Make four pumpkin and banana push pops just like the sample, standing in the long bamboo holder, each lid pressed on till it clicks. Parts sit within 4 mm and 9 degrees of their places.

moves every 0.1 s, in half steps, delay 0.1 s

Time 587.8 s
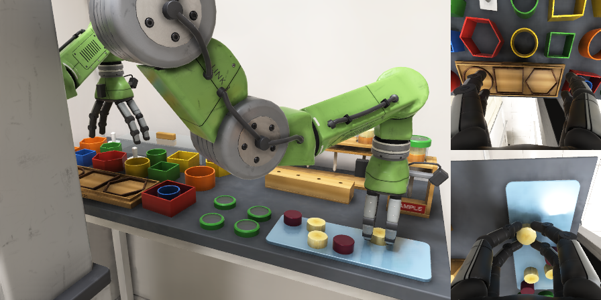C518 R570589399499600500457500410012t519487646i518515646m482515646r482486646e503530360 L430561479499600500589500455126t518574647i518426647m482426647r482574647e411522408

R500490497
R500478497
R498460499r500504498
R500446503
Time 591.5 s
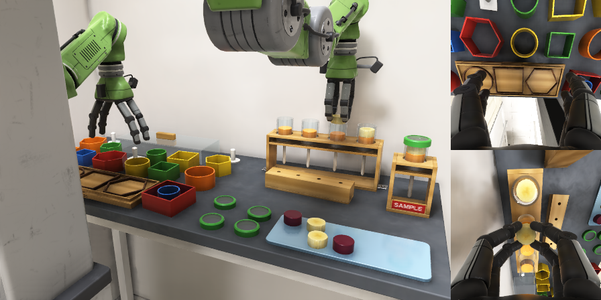C518 R571552476499600500457500410012t519487647i518515646m482514646r482486646e531503412 L430561479499600500589500455126t518574647i518426647m482426647r482574647e411522407

Ri501495498m501494498r501504499
Ri501495498m502494498r501504498
Ri502495498m502494498r502504498
Ri502495498m502494498r502504498
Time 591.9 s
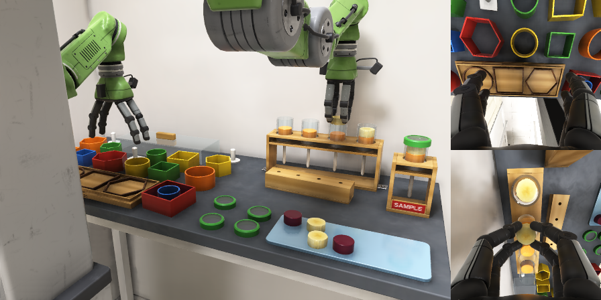C518 R571553476499600500457500410012t519487647i518515646m482514646r482486646e531503412 L430561479499600500589500455126t518574647i518426647m482426647r482574647e411522407

Rt499504499i501496499m501496499r501503499
Rt500501500i500499500m500498500r500501500
Rt500499500i500501500m500501500r500499500
Rt500499500i500501500m500501500r500499500
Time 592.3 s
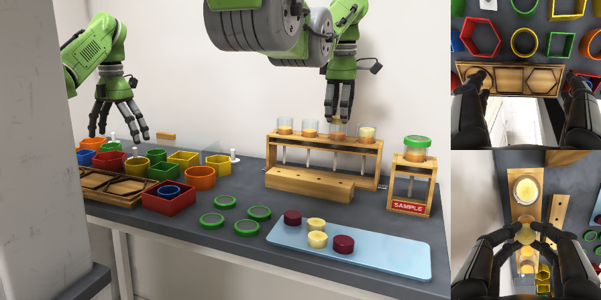C518 R571553476499600500457500410012t519487647i518515646m482515647r482486646e531503412 L430561479499600500589500455126t518574647i518426647m482426647r482574647e411522407

Rt500498500i500502500m500502500r500498500
Rt500498500i500503500m500502500r500497500
Rt500493499i500506500m500506499r500493500
Rt500489499i500510500m500510499r500490500
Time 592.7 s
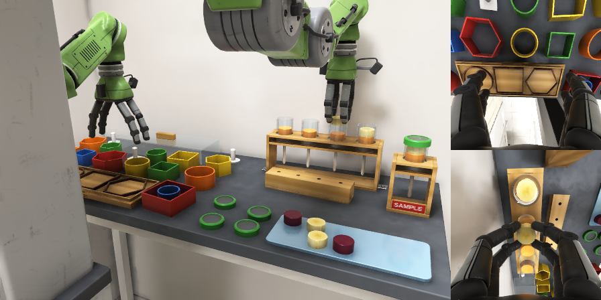C518 R571553476499600500457500410017t519484647i518517646m482517647r482484646e531503412 L430561479499600500589500455126t518574647i518426647m482426647r482574647e411522407

Rt500492500m500508500
Ri500504501r500496501
Rm500501501
Ri500499500
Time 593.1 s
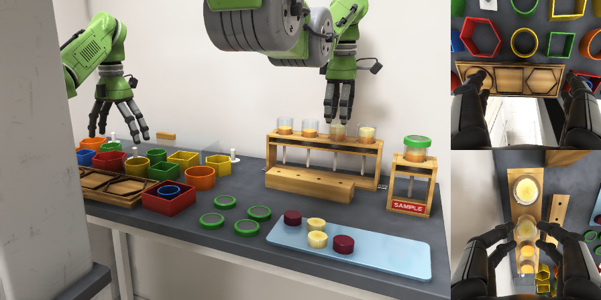C518 R571553476499600500457500410035t519475647i518526647m482526647r482475647e531503412 L430561479499600500589500455126t518574647i518426647m482426647r482574647e411522407

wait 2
R498490496
R498480493
R493478479
R485482460
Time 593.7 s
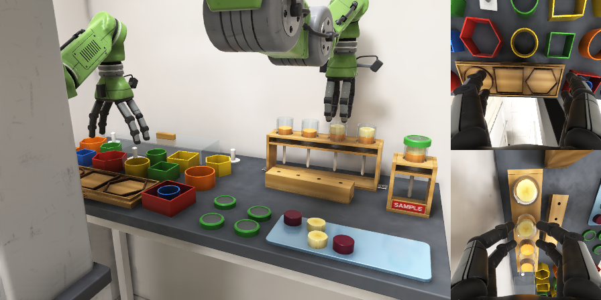C518 R571551476499600501457500410034t519475647i518525646m482525647r482475647e531502411 L430561479499600500589500455126t518574647i518426647m482426647r482574647e411522407

R476488443500498500500
R470500428500496500500
R466514417497494500500
R467524413497492500500
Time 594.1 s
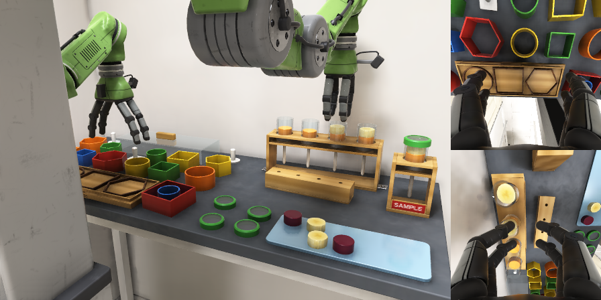C518 R567549465500600502458501409034t519475647i518525646m482525647r482475647e526507402 L430561479499600500589500455126t518574647i518426647m482426647r482574647e411522407

R470532413499490502500
R470540415499488502500
R467546418497488500500
R470546425497488500500
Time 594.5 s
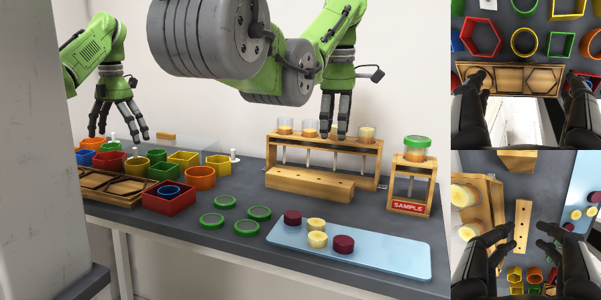C518 R560555446500600502465501406034t519475647i518525646m482525647r482475647e517516385 L430561479500600500589500455126t518574647i518426647m482426647r482574647e411522407

R480530454
Re498518496
R498502499
R496506492499498502500t499502499m500498499r500501499
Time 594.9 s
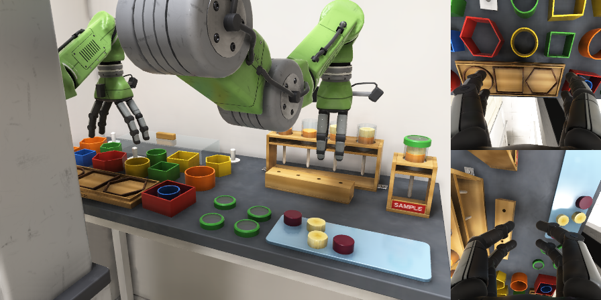C518 R556562436500600501470501405034t519475647i518525646m482525647r482475647e512521376 L430561479500600500589500455126t518574647i518426647m482426647r482574647e411523408

R488522460499494502500t499505498i500495499m500493498r500506498
R476540427500490500500t500502500i500498500m500498500r500501500
R471546414500488500500t500503499i500496499m500496499r500504499
R471546417500490500500t500499501i500501501m500502501r500498501
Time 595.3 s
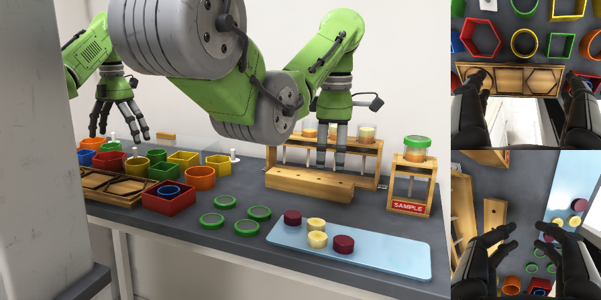C518 R553567428499600500474500403028t518478646i518522646m482521646r482478646e508525369 L430561479499600500589500455126t518574647i518426647m482426647r482574647e411523408

R472548419500490500500
R471546421497490500500r500498501
R467536426497494500500t500499500m500501500
R500500500500500500500
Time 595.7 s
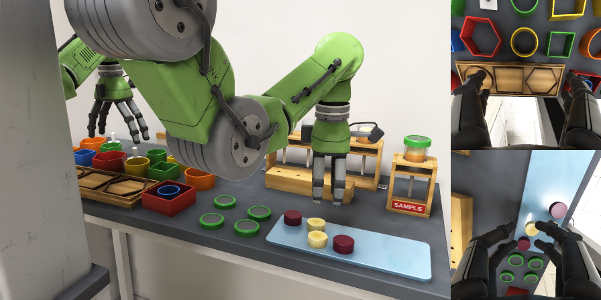C518 R547577410499600500482500402030t518477647i518523647m482523647r482477646e496529355 L430561479500600500589500455126t518574647i518426647m482426647r482574647e411523408

hold
hold
hold
hold
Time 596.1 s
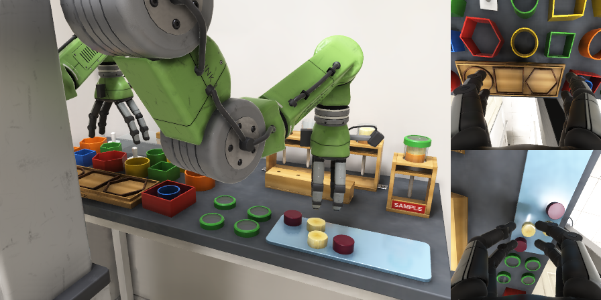C518 R547577410499600500482500402031t518477647i518523647m482523647r482477647e496529355 L430561479499600500589500455126t518574647i518426647m482426647r482574647e411523408

R497498498
R495502496
R492506497500502500500
R487514497500504500500
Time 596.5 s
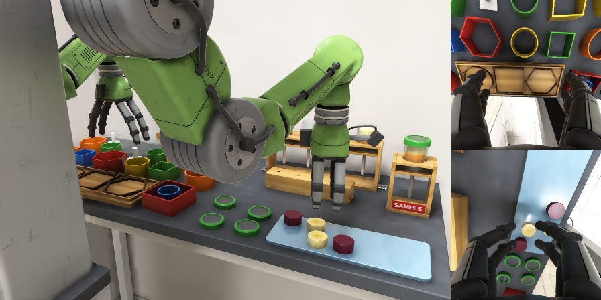C518 R547577410499600500482500402031t518477647i518523647m482523647r482477647e496529355 L430561479500600500589500455126t518574647i518426647m482426647r482574647e411523408

R484520498500504500500
R485522496500504500500
R490522497500504500500
R492520497500504500500
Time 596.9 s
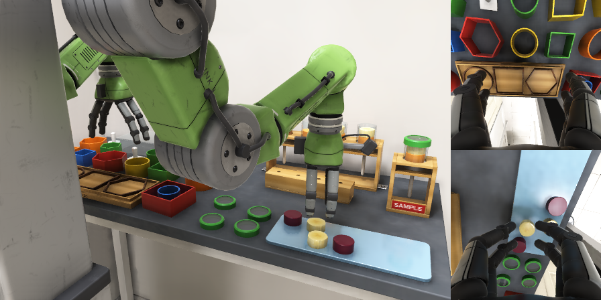C518 R544581410499600500479500402031t518477647i518523647m482523647r482477647e494531353 L430561479499600500589500455126t518574647i518426647m482426647r482574647e411523408

R497514498
hold
hold
hold
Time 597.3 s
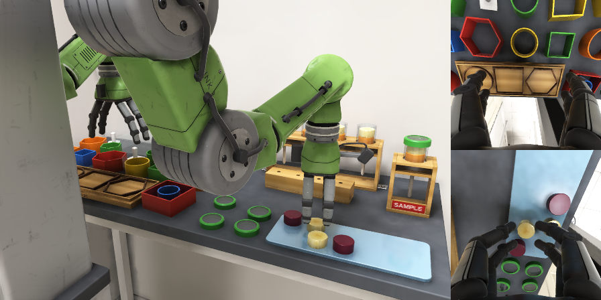C518 R543585410499600500477500403031t518477647i518523647m482523647r482477647e494532352 L430561479499600500589500455126t518574647i518426647m482426647r482574647e411523408

R500502497t500501499i500497499m500498499r500502499
R500506497t500505499i500492498m500493498r500507498
R498510499t500501500i500498500m500499500r500502500
R500514500t500503500i500495499m500495499r500505499
R500516500t500499501i500502501m500502501r500498501
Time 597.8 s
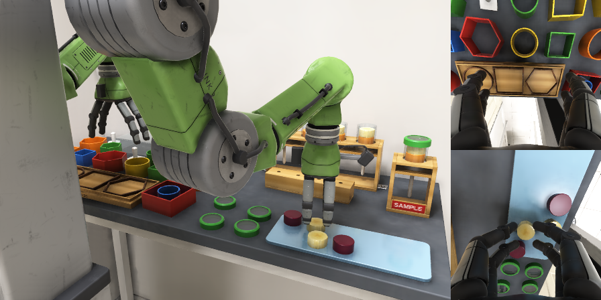C518 R543586410499600500477500403023t518480646i518519646m482519645r482481645e494532352 L430561479499600500589500455126t518574647i518426647m482426647r482574647e411523408

R498516499
R500512497
R500506497
hold
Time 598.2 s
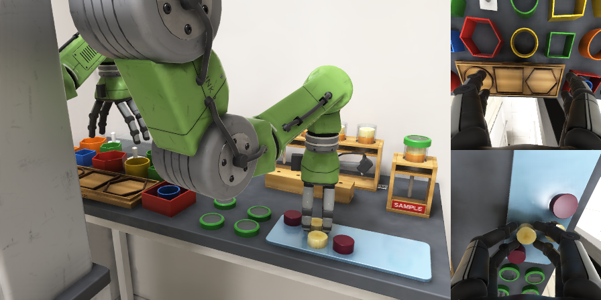C518 R543589410499600500477500403025t518479647i518520647m482520646r482479646e494533352 L430561479499600500589500455126t518574647i518426647m482426647r482574647e411523408

hold
Rt500503500i500497500m500498500r500502500
Rt500505500i500495500m500496500r500504500
Rt500505500i500495500r500505500
Rt500505500i500495500m500496500r500505500
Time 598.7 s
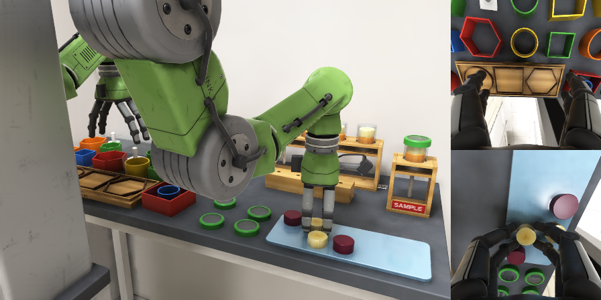C518 R543590410499600500477500403021t518481647i518518647m482519646r482481646e493533352 L430561479499600500589500455126t518574647i518426647m482426647r482574647e411523408

Rt500505500i500495500m500496500r500505500
Rt500501500i500499500m500499500r500501500
Rt500504498i500494497m500494498r500506498
Ri500493497m500493497r500507497
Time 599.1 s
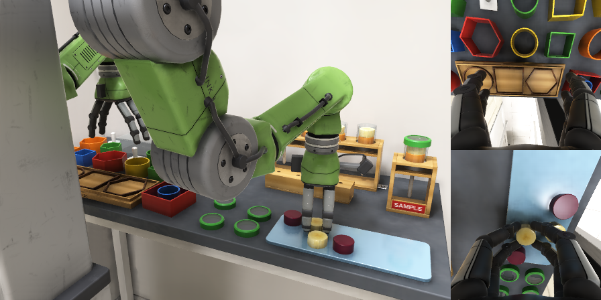C518 R543590410499600500477500403014t518485647i518515647m482517647r482484647e493533352 L430561479499600500589500455126t518574647i518426647m482426647r482574647e411523408

hold
Ri500495498
Rm500497499r500505498
hold
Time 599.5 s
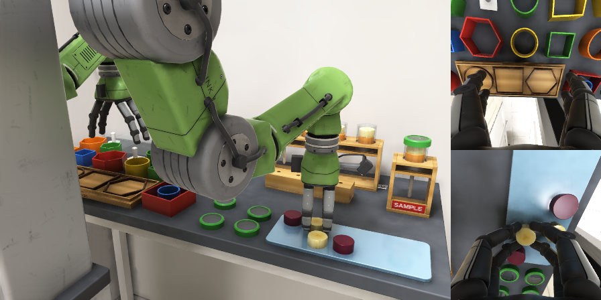C518 R543590410499600500477500403011t518487646i518514646m482514645r482485646e493533352 L430561479499600500589500455126t518574647i518426647m482426647r482574647e411523408

hold
R500490500
R500480500
R500464500
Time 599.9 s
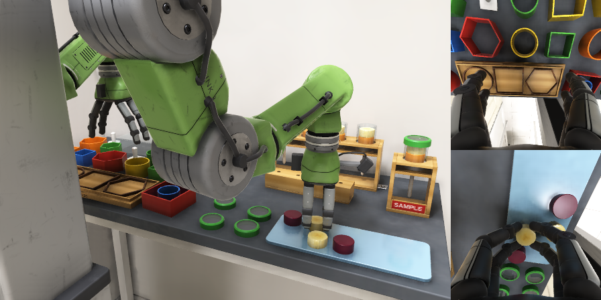C518 R544588410499600500477500403010t518487646i518513646m482514645r482485646e494533352 L430561479499600500589500455126t518574647i518426647m482426647r482574647e411523408

R500450503500502500500
R502440520
R505436542500504500500
R509440563500506500500
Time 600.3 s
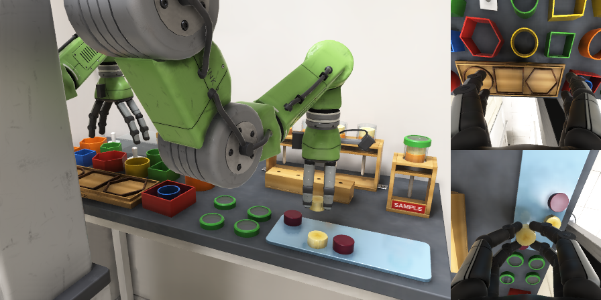C518 R544577413499600500476500403010t518487646i518514646m482514645r482485646e495530354 L430561479499600500589500455126t518574647i518426647m482426647r482574647e411523408

R512446578500506500500
R513450584500508500500
R513450584500510500500
R511448583502510501500r500506498e538458571 Le500502500
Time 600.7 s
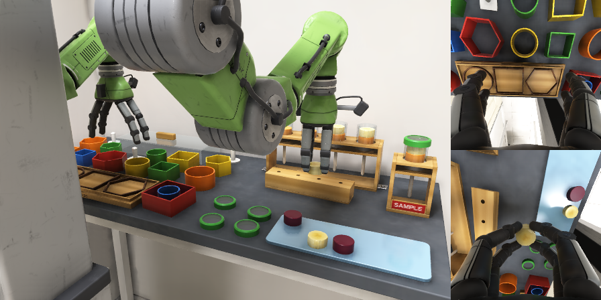C518 R547566431499600500470500405010t518487646i518513646m482514645r482485646e505526367 L430561479499600500589500455126t518574647i518426647m482426647r482574647e411523408

R510446581502508501500
R511448580503508500500
R511450580501510498500
R513450584501510498500m500499500
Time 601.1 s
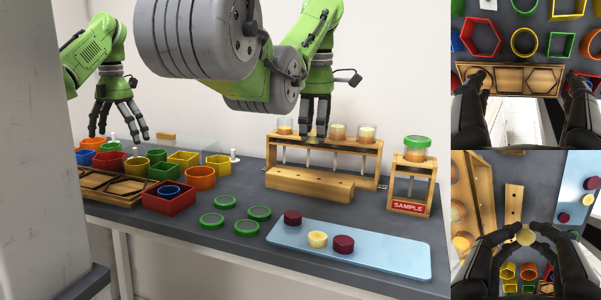C518 R549555449499600500464500407010t518487646i518513646m482514645r482485646e513517383 L430561479499600500589500455126t518574647i518426647m482426647r482574647e411523408

R515456585503508500500
R515466588503508500500
R512478588503506500500m500498500
R513488581
